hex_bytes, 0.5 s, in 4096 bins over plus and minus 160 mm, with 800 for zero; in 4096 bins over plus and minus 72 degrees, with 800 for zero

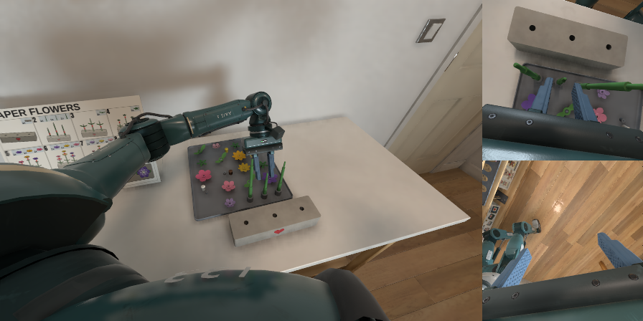R 575 206 -139, 0 100 0, 90 0 -44, 110. L 72 431 384, 13 87 -48, -97 0 -25, 32. Base. Head 26 44. Camera 1355, 0 70 72, 100 0 0

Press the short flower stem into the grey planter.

8008008008008008000008177F294B800800800B4B800800800800800
